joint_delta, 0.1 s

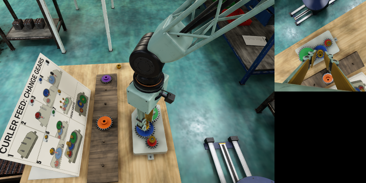R joints 26 43 98 0 38 -168, 757 -347 98, 0 0 -100, 62 79 0, 37. Torso joints 155. Base. Camera 808 -12 719, -3 -62 -78, -100 6 -1

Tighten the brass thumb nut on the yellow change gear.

R500500500499501502485
